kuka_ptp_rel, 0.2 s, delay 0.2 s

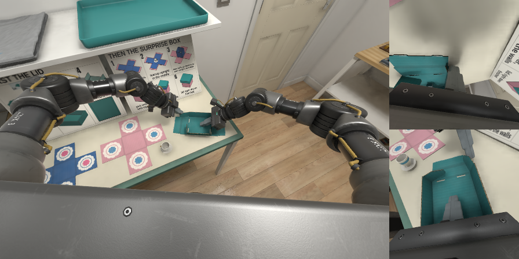R joints 64 26 -89 86 -40 6 51, 523 -14 23, 0 72 -69, 100 0 0, 0. L joints 72 31 -95 88 -42 -7 45, 587 108 29, 23 -50 -84, 96 -1 26, 0. Torso joints 754. Base. Head 3 59. Camera 116 4 635, 52 3 -85, 6 -100 0

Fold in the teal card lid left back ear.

L: PTP_REL {A1 0.11, A2 -0.99, A3 -1.36, A4 3.96, A5 0.61, A6 -3.62, A7 3.43}
